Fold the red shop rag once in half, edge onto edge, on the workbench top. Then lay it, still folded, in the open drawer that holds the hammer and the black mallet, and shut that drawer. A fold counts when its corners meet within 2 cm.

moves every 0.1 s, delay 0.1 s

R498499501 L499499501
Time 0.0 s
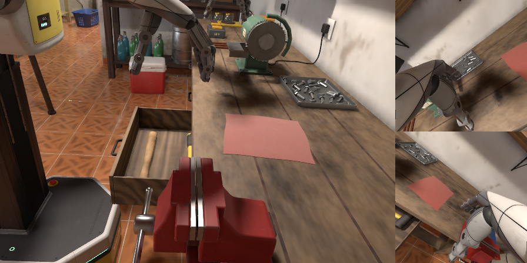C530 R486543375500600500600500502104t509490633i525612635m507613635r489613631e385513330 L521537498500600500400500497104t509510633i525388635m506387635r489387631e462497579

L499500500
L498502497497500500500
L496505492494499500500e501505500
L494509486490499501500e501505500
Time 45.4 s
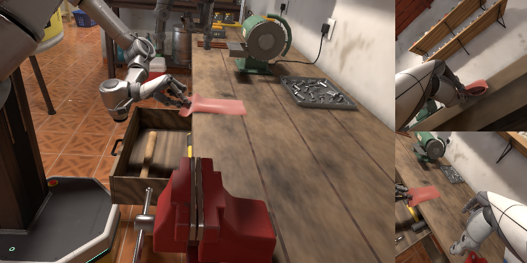C530 R491536391501600500590500544057t510501634i516601635m507547580r489543571e414542341 L494597459586550501450586498000t517460635i522445636m507453575r489456567e442585545

Lt503477492m500500497r500499497
Lt503477492m500500497r500499497
L499498501t503478492m500500497r500499497
L499493501500500506500t503478492m500499497
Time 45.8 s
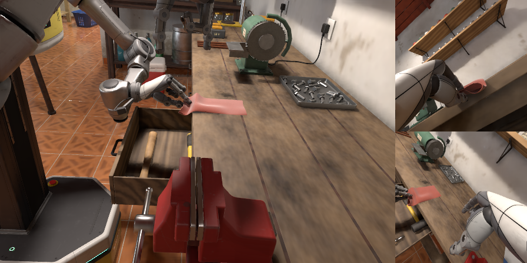C530 R491536391501600500590500544057t510501634i516601635m507547580r489543571e414542341 L494597459586550501450586498000t517459635i519444636m507453571r489456563e442585545

L499487501499500513500t503478492i503521491r500499498e504496501
L498484500499500517500t503478492r500498499e505495500
L498483500499500518500t503478492m500499499e504496498
L498483500499500519500t503478492e503496496
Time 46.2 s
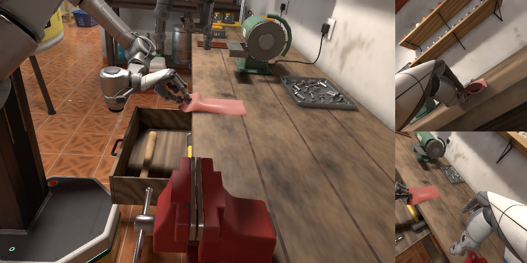C530 R491536391501600500590500544057t510501634i516601635m507547580r489543571e414542341 L494594459577564501436577498000t517459635i519443636m507452568r489454560e443584546

L498484500499500518500t503478492e504496494
L498481499500503517500t503478492e506494495
L497478498501507516500t503478492e509491498
L496476497501509515500t503478492e511488498
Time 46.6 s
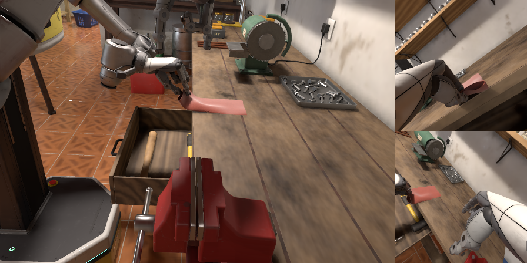C530 R491536391501600500590500544057t510501634i516601635m507547580r489543571e414542341 L493588459557582500418557500000t517459635i519443636m507451568r489453560e445582544

L495475496501510514500t503478492e511487497
L495475495501511514500t503478492e511486496
L495478495502511515500t503478492e515480497
L495480494502511515500t503478492e518474499
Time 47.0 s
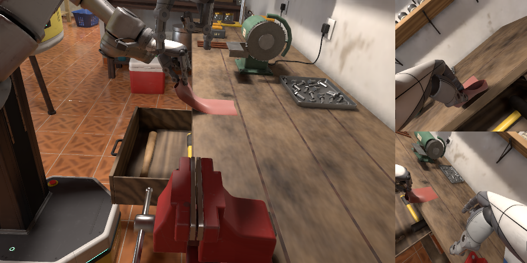C530 R491535391501600500590500544057t510501634i516601635m507547580r489543571e414542341 L490578456537593496408537515000t517459635i519443636m507451568r489453560e449577543

L494483493501511514500t503478492e519471501
L493487492502512511500t503478492e517472505
L492491492503514507500t502478492e513478506
L492495492503516503500t502478492e507486506
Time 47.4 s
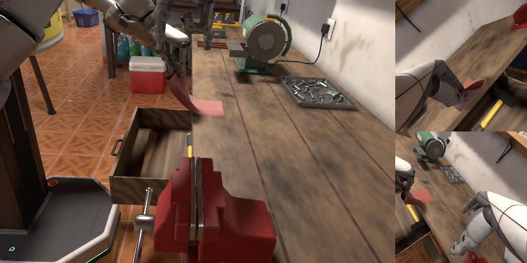C530 R491536391501600500590500544057t510501634i516601635m507547580r489543571e414542341 L486571452516599496408516535000t517459635i519443636m507451568r489453560e458563544

L492498491503518501500t502478492e504492507
L492500491503518500500t502478492e503493506
L492502491503518500500t502478492
L492504490503518500500t502478492
